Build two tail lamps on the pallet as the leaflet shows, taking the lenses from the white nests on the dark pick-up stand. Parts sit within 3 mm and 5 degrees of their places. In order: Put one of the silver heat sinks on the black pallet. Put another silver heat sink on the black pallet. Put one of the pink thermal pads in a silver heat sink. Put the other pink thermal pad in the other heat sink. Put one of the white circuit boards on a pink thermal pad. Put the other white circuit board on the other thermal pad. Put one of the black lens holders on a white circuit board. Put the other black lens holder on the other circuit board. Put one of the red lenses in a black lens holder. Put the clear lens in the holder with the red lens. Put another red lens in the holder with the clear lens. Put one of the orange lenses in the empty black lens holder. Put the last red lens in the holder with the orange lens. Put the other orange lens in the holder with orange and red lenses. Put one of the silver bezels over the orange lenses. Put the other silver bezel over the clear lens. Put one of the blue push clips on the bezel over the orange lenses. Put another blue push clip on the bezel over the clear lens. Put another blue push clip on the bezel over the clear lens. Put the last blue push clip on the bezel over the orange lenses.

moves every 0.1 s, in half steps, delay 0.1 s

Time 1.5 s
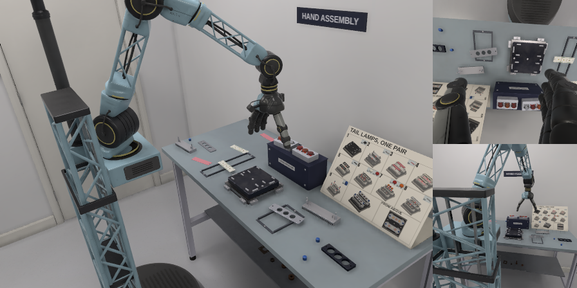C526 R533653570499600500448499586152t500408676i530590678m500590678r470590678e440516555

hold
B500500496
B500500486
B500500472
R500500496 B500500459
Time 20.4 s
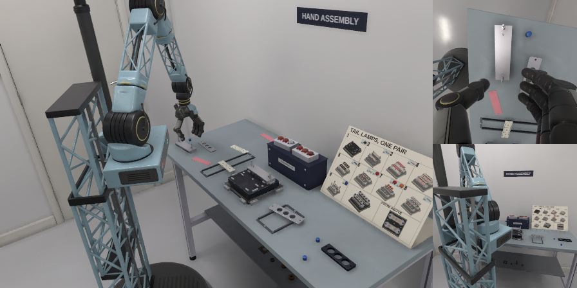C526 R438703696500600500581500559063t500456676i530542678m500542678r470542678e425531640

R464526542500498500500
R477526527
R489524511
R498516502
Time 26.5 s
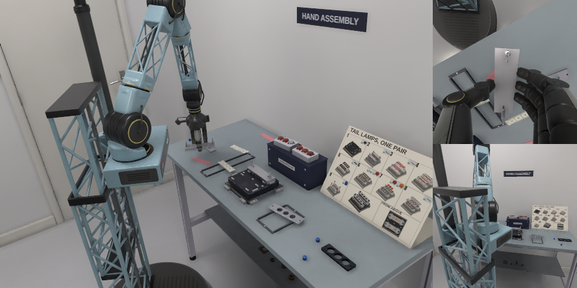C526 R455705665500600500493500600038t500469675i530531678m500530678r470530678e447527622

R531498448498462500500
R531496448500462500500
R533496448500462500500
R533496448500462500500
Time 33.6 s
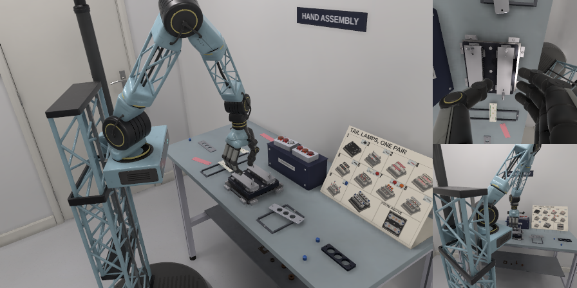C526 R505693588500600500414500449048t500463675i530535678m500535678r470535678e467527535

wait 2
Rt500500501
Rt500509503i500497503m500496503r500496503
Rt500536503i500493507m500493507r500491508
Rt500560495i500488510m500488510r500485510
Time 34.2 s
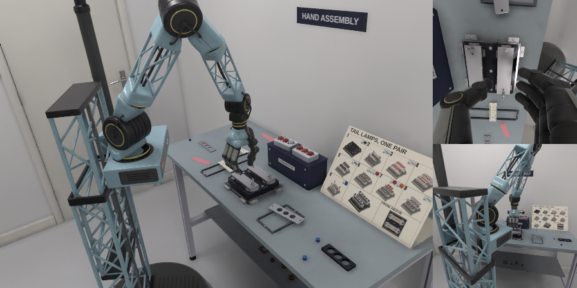C526 R504693588500600500414500449048t500463676i530535679m500535678r470535678e467527534

Rt500571482i500477506m500477506r500482507
Rt500555480i500484503m500484503r500483503
Rt500533483i500490500m500489500
Rt500526482i500494500m500484499r500493499
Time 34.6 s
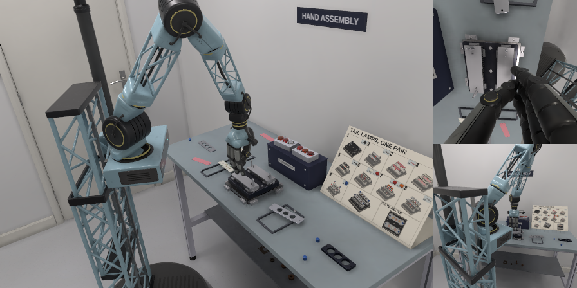C526 R504693588500600500414500449000t500519676i530517689m500534691r470519690e467527534

Rt500518487m500483500
R502500500t500517487m500482500
R508498506t500516487m500482500
R517494515502498498500t500518485m500485499
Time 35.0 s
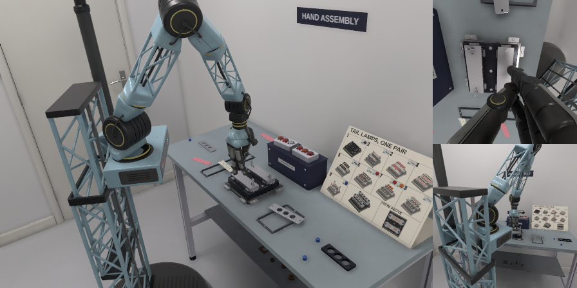C526 R504693588500600500414500449000t500524674i530513689m500541692r470511689e467527534

R533488528t500519484m500487500
R550482541502496498500t500518484m500486500
R565478553502496496500t500517484m500484500
R575474560502496494500t500521480m500485500
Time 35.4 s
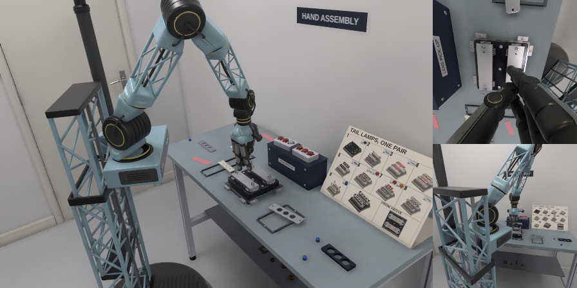C526 R511690594501600501415501447000t500524673i530512689m500542692r470512689e470529535

R577472564502496494500t500519483m500487500
R579472564502496496500t500516486m500488500
R579474566502496496500t500518484m500488500
R579474566504494494500
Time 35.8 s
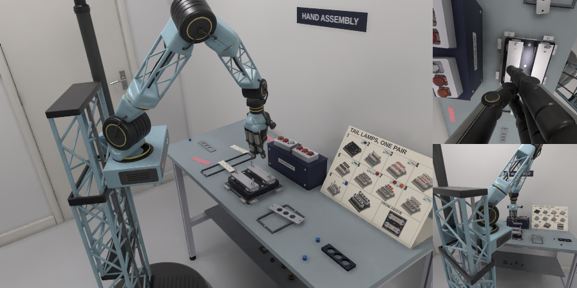C526 R528684607504600503417504445000t500523672i530512689m500541692r470512689e477534538

R577472564504494494500t500517485m500489499
R577472562504496494500m500489499
R579474564502496494500m500489499
R579476566502496494500t500518486m500488498
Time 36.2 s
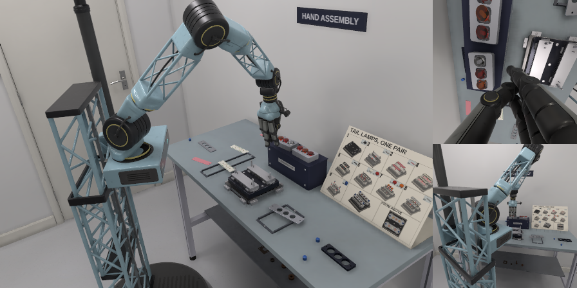C526 R544679622506600505419508442000t500522673i530512689m500542692r470512689e485540543

R579484566504496494500m500488498
R579496564504496494500t500518486m500490498
R577516560504496494500t500515488m500486498
R571534560504496494500t500512489m500484498
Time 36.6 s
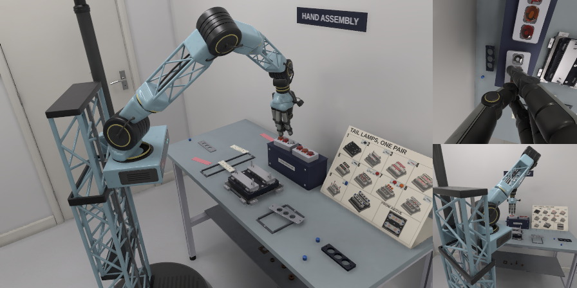C526 R561675636509599508421512439000t500526670i530512689m500541691r470512689e495549550

R565552553502496494500t500513489m500482498e552566539
R560564547502496494500t500515486m500484499
R550574541t500511490
R540576532502498494500t500512489m500485500
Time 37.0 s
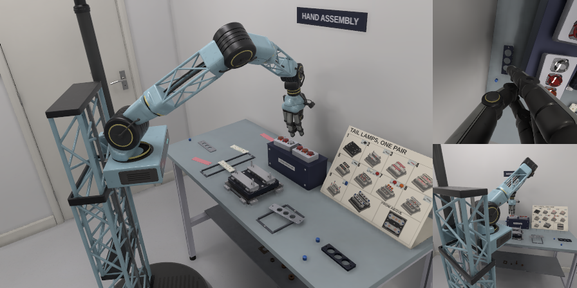C526 R575686648511599510424514437000t500527669i530512689m500540690r470512689e506563559

R527574523t500510490m500484500
R515566513502498496500t500512488m500483500
R508552506t500511489m500484500
R502540502m500485500
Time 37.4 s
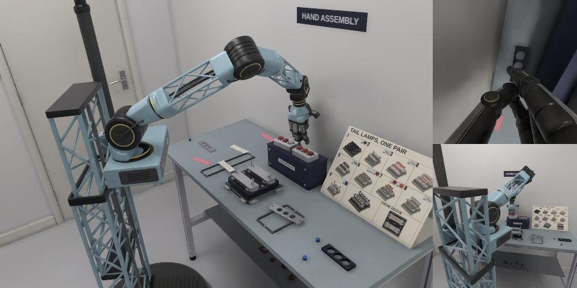C526 R582701654512599511425516436000t500526669i530512689m500540691r470512689e513575566

R500526500t500513488m500486500
R500516498t500515488m500487499
R500506498t500513490
Rt500514489
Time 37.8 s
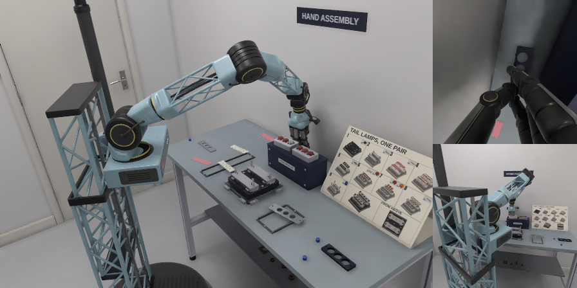C526 R582707655513599511425517436000t500525669i530512689m500541691r470512689e514578567

Rt500514489
Rt500512490m500486499
Rt500514488m500485498
Rt500513489
Rt500511491m500484498
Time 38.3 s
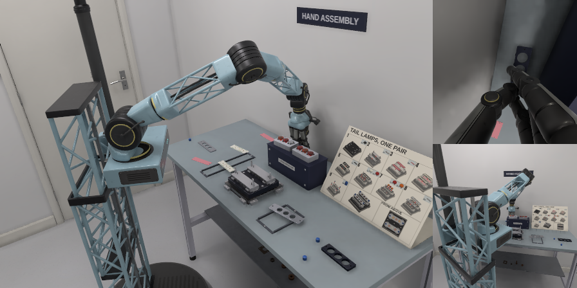C526 R582708654513598511425517436000t500527669i530512689m500540690r470512689e514578567

Rt500513489m500485499
R500500500t500512489m500482499
R498506506500498500500t500510490m500485500
R497514512500494500500t500511490m500482499
R499524518500490500500t500512488m500485500
R499530522502488498500t500511490m500484500
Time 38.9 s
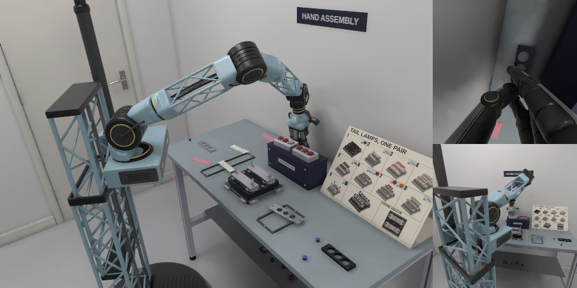C526 R582709656513598511426517435000t500527668i530512689m500540690r470512689e515580568

R497530518502492498500m500485500
R498524508500496500500t500512490
R498516502500498500500t500516486m500486499
R498510502t500512490
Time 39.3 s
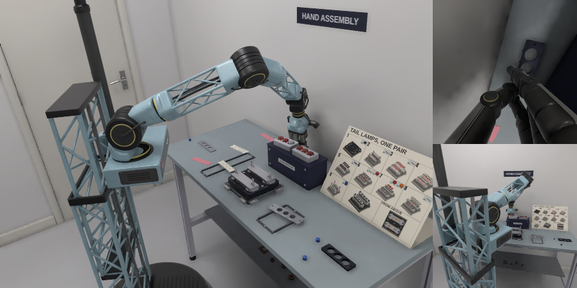C526 R582715659513598513431518430000t500526669i530512689m500541691r470512689e517585570

R496504504t500514489
R490500507m500485498
R481498513t500511491m500484498
R473498521t500511491
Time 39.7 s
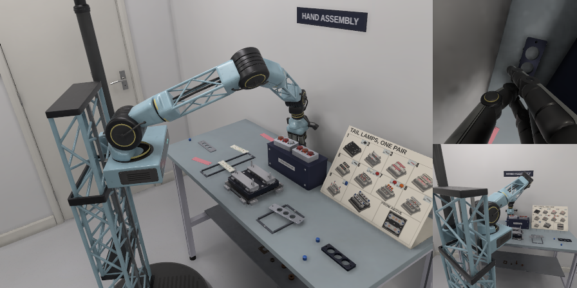C526 R581717660513598513431518430000t500527668i530512689m500541691r470512689e517585570

R469500526t500512490
R468500528t500510491m500482499e497494516
R470500530m500485500
R472500531t500511490m500484500
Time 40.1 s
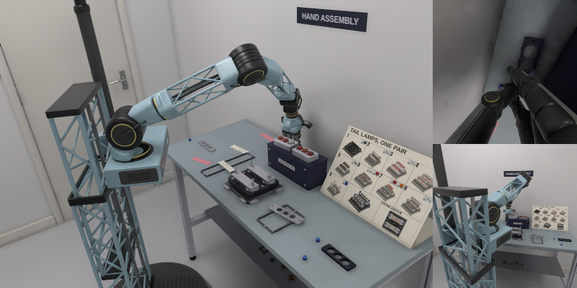C526 R574717665513598513431518430000t500528668i530512689m500541690r470512689e516583574

R470500532t500510491m500482499
R468498530m500484499
R468498528t500512489m500485499
R470500528t500513489m500485499
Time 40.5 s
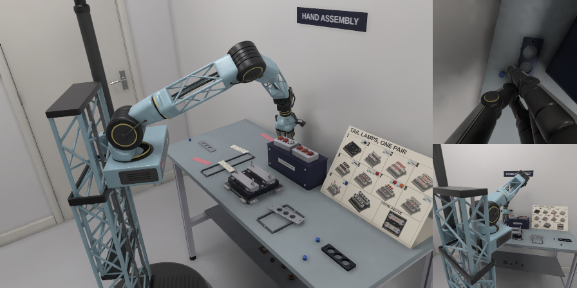C526 R568717672513598513431518430000t500527668i530512689m500541691r470512689e515581579

R472502533t500511491m500484499
R476500535m500485499
R476498537m500483498
R478500537t500515487m500485498
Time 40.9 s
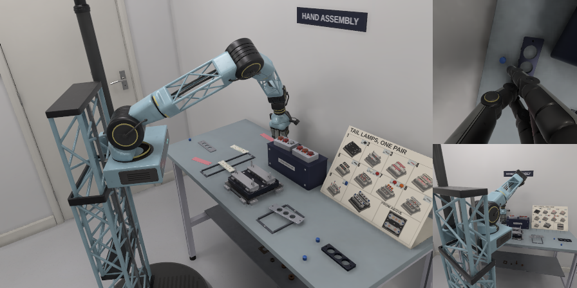C526 R562717678513598513431518430000t500527668i530512689m500541690r470512689e513580584

R478500535t500510492m500483498
R480500533t500510491m500482499
R487498523t500512489m500484500
R491498516t500510490m500485500
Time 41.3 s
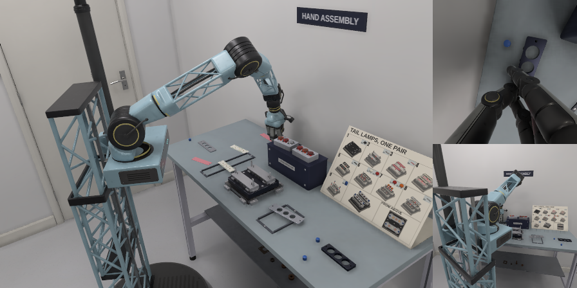C526 R558717685513598513431518430000t500528667i530512689m500541690r470512689e512580590

R496494506t500512489m500482499
R498488502t500510491m500483499
R500478500t500512490m500484499
R500472498m500483499
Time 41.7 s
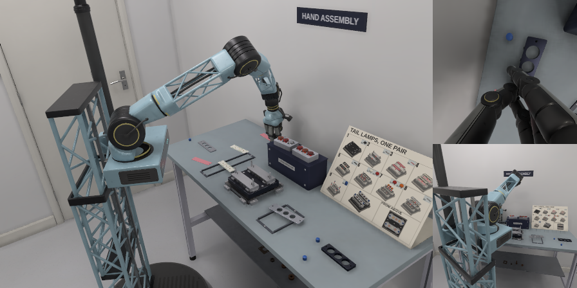C526 R556715688513598513431518430000t500528667i530512689m500541690r470512689e512579592

R500476498t500512491m500485499
R500484500t500512490m500483498
R500494500t500510492m500484499
R500498500t500511490m500483499
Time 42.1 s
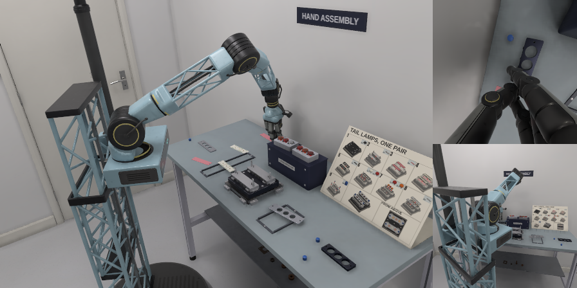C526 R556711688513598513431518430000t500528668i530512689m500542690r470512689e511576590

Rt500510491m500484499
Rt500511490m500484500
Rm500482499
R497500510502502498500t500512490m500484499
R495500522504504496500t500510492m500483498
R492502542504506494500t500512490m500484499
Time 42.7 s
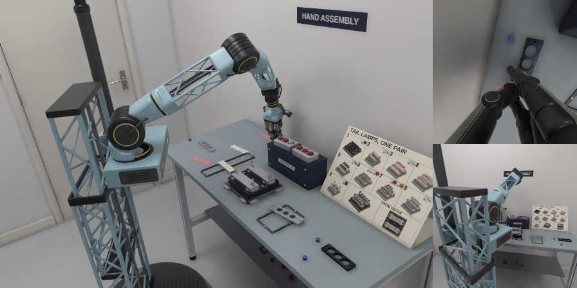C526 R556710689513598513431519431000t500528667i530512689m500542690r470512689e510576591

R489502558506510492500t500514488e490502544
R486502569509512490500t500509492m500482499e483498553
R486502569509512490500t500509492m500484499
R484502569509512488500t500513488m500483499
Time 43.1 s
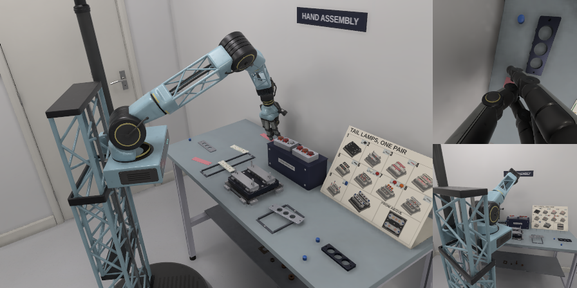C526 R554711700519597517427525436000t500529667i530512689m500543690r470512689e508576600

R486504567509512488500t500509492m500482498
R489508554507510490500t500511490m500484499
R492512536504508494500t500509492m500483498
R497516518t500510491m500484499
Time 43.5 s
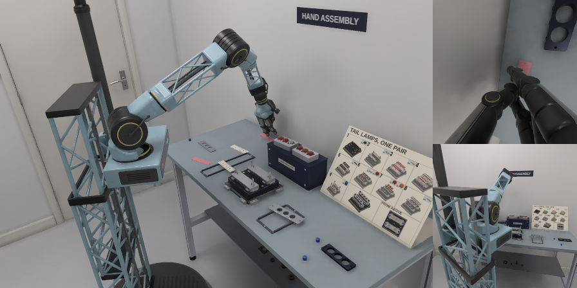C526 R551712714527594520424534444000t500529667i530512689m500542690r470512689e502575613

R500516506t500508493
R500514500t500511490m500484500
R498508500
R494508498t500511489m500484500
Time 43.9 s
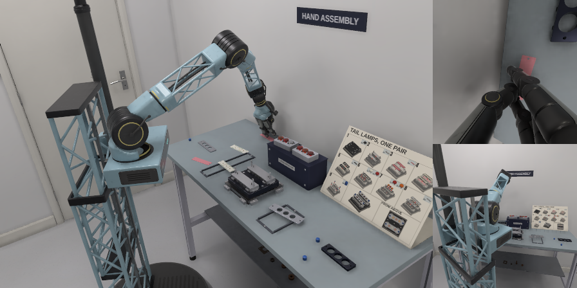C526 R551715716529594520424535446000t500529667i530512689m500541690r470512689e502577617

R488508493t500509491
R479508489t500510490
R469508486t500513489m500484500
R463508484t500511490m500487501
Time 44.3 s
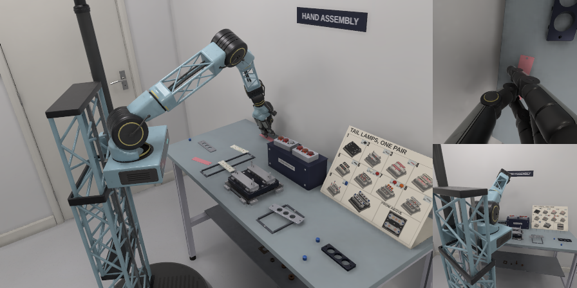C526 R548716715529594520424535446000t500527668i530512689m500539690r470512689e501575617

R465508482t500512489
R473508487t500514488m500487500
R482510491m500486499
R488504495500500500500t500512490m500482498
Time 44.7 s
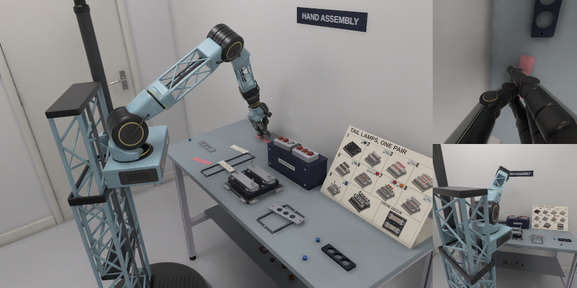C526 R542715712529593521424536446000t500525669i530512689m500540691r470512689e498570617

R492498496t500513490m500484498
R492490494496502506500t500514489m500487498
R488482491491504514500t500512491
R483482487487506521500t500513490m500485498
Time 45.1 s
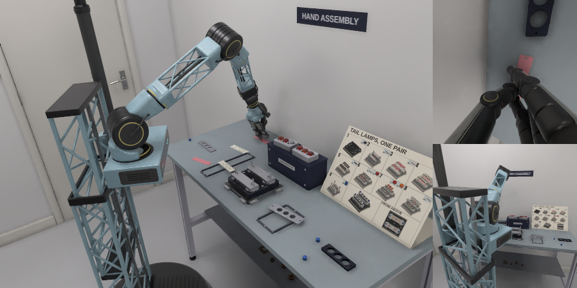C526 R540715711528594519423534446000t500527668i530512689m500541691r470512689e497569616

R475488483483508527500
R473494483482508529500t500510492m500482498
R475494483484506529500t500511491m500483499
R479496487487504523500t500509492m500484499
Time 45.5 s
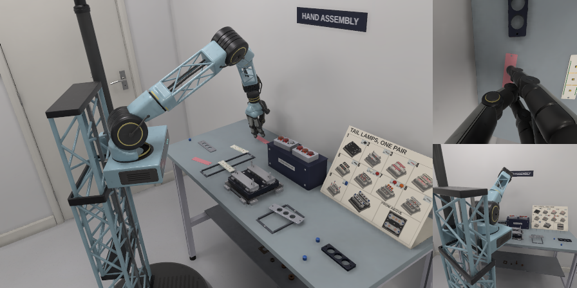C526 R535712708512599507416514448000t500529667i530511689m500542690r470512689e502574612

R486496491491504516500t500511490m500484500
R492500496t500513488m500483500
R498500498t500510491
Rt500509492m500481499
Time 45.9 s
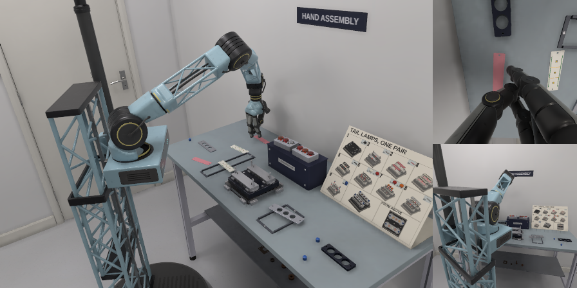C526 R532711706500600500414500450000t500530667i530511689m500543690r470512689e505578611

Rt500511491m500483499
Rt500508493i500501500m500477498r500501500
Rt500495503i500512502m500489499r500516503
Rt500460519i500556499m500516498r500557499
Rt500418520i500589483m500543492r500588483
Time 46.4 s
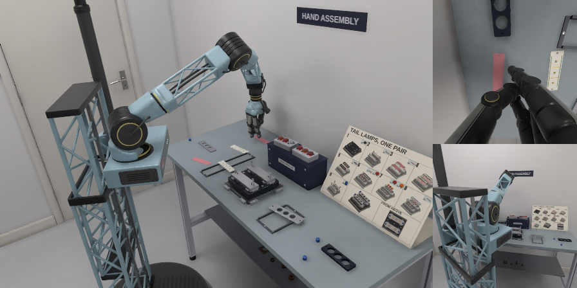C526 R532711706500600500414500450000t500526669i530519690m500541690r470521691e505579611

Rt500385503i500592469m500554488r500589469
Ri500560472r500558472
Rt500446486m500517493
Rt500477490i500510492m500503497r500512491
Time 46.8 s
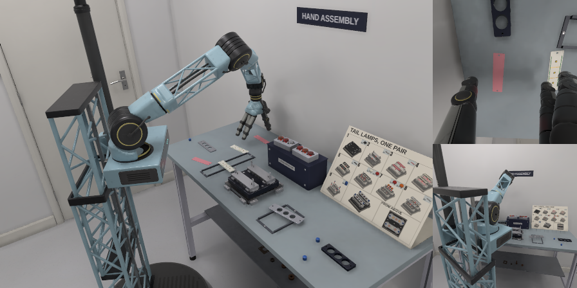C526 R532711706500600500414500449150t500419682i530616665m500593679r470615665e505579611

Rt500491496i500505496m500500499r500508493
Rt500497499i500506494m500500498
Rt500504500m500498497
Rt500509500m500494497r500501499
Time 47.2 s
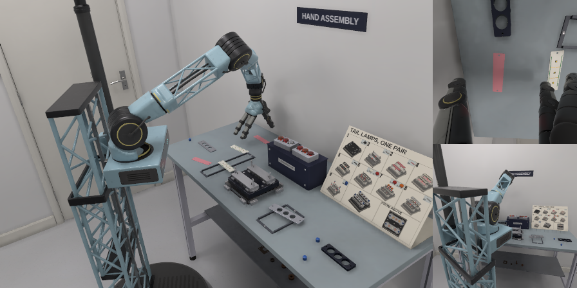C526 R532711706500600500414500450152t500406676i530622659m500588681r470624657e505579611

Rt500511500i500502498m500493498
Rt500509499m500492499
Rt500508499m500491499
Rt500507499m500490499
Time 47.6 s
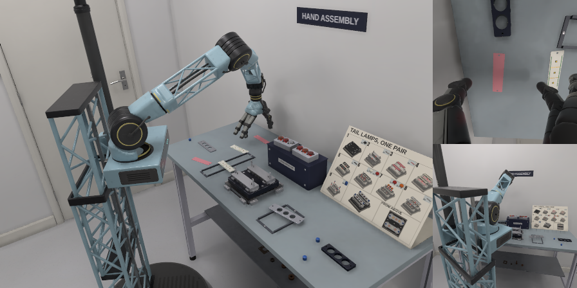C526 R532711706500600500414500449135t500419676i530624657m500578678r470625657e505579611

Rt500507500m500489500
Rt500507500m500489500
Rt500507500m500489500
Rt500508499m500489500
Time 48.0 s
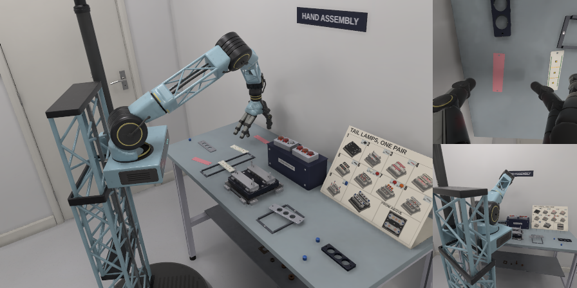C526 R532711706500600500414500450117t500426676i530624657m500566678r470625657e505579611

Rt500508499m500489500
Rt500508499m500489500
Rt500508500m500489497
Rt500509500m500488492
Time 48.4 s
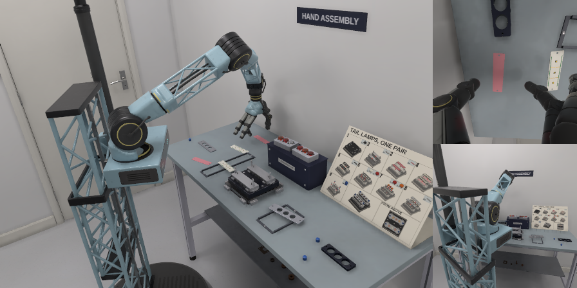C526 R532711706500600500414500450094t500435676i530624657m500553678r470625657e505579611

Rt500510500m500489487
Rt500510500m500490485
Rt500510499m500490490
Rt500510495m500496496
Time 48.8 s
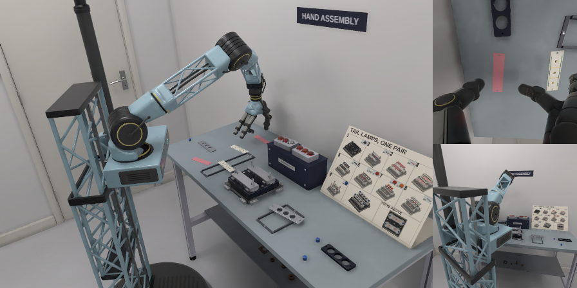C526 R532711706500600500414500449065t500446676i530624657m500535662r470625657e505579611

Rt500511490m500496499
Rt500511486m500496500
Rt500510487
Rt500510491
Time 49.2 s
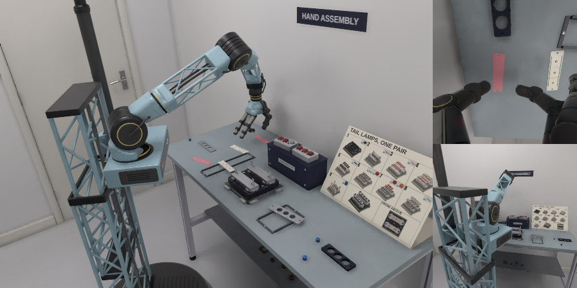C526 R532711706500600500414500449045t500461664i530624657m500530660r470625657e505579611

Rt500502501i500499501m500496498r500499501
Rt500503503i500497503m500488495r500494505
Rt500496500i500501500m500501500r500501500
Rt500500498m500504502
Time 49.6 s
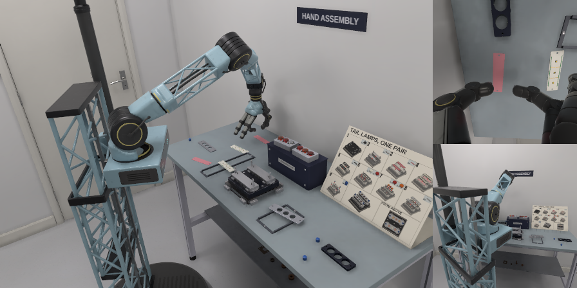C526 R532711706500600500414500449032t500467661i530623658m500522657r470622659e505579611

Rt500503498
Rt500504499r500501499
R502500500t500503499
hold
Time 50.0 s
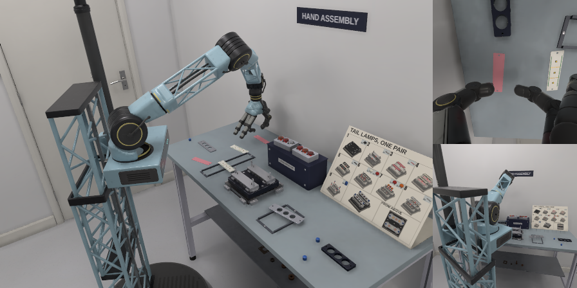C526 R532711706500600500414500449036t500468658i530625657m500528660r470625657e505579611

R502502500
hold
R502502500
R502502500
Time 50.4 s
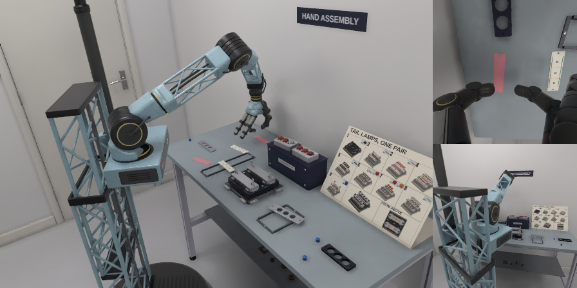C526 R532711706500600500414500449036t500469658i530625657m500528660r470624657e505579611

R502504500
R502504500500502500500
hold
R502502502
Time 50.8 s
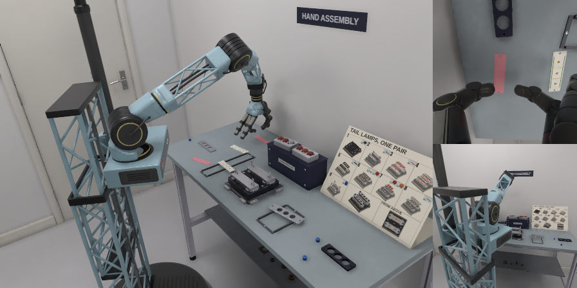C526 R533712706500600500413500450036t500469658i530625657m500528660r470624657e505580612

hold
R502502500
R502502500
R502502500
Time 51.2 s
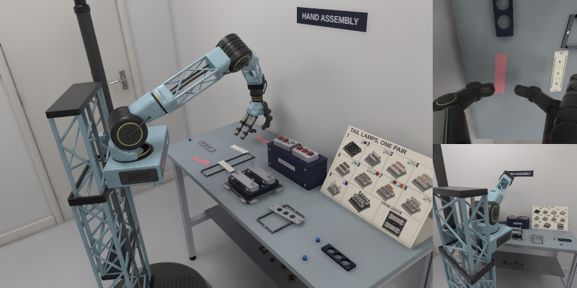C526 R533713706500600500413500450036t500469658i530625657m500528660r470624657e505580612

R502502500
R502502500
R502502500
R502502502500502500500
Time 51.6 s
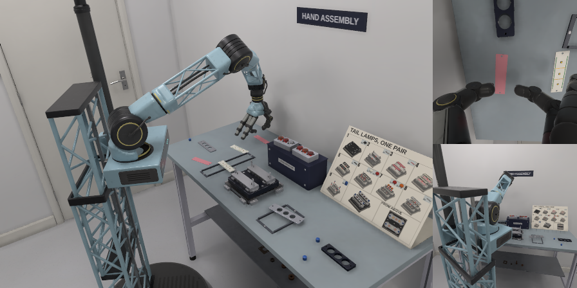C526 R533713706500600500413500450036t500469658i530625657m500528660r470624657e505581612

R504502502
R502502500
R502502498
R502502500
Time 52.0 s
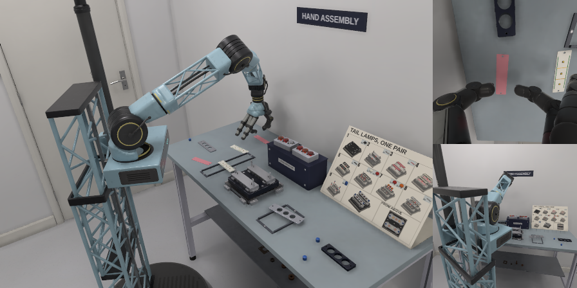C526 R534714707500600500413500451036t500469658i530625657m500528660r470624657e506582613

R502502500
R502502500
R502502500
R502502502
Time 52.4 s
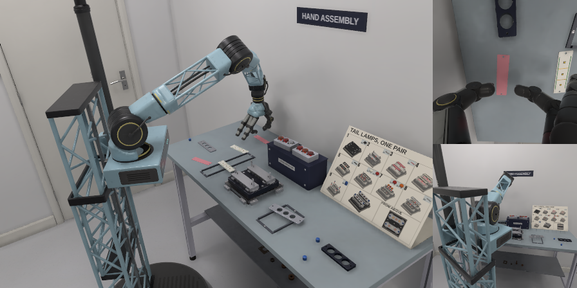C526 R534714707500600500413500451036t500469658i530625657m500528660r470624657e506582613

R502502502
R502502500500502500500
R502502500
R502502500
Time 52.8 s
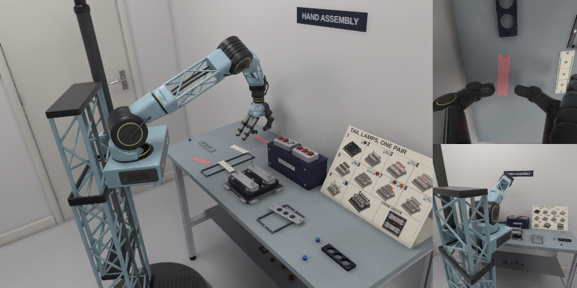C526 R535715707500600500413500451036t500469658i530625657m500528660r470624657e506583613

R502502500
R504502500
hold
R502502500
